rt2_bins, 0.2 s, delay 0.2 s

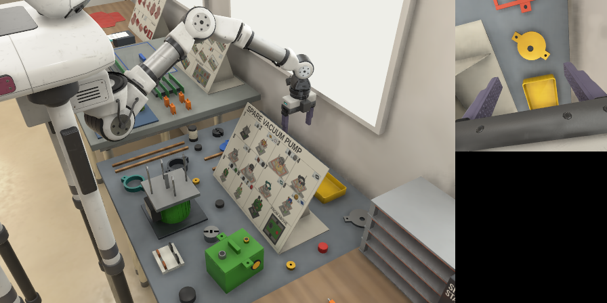R 851 -77 172, 0 0 -100, 100 -5 0, 92. Base. Camera 33 -962 953, 41 69 -60, 84 -53 -3

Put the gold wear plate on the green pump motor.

0 128 129 123 128 128 128 42 128 128 128
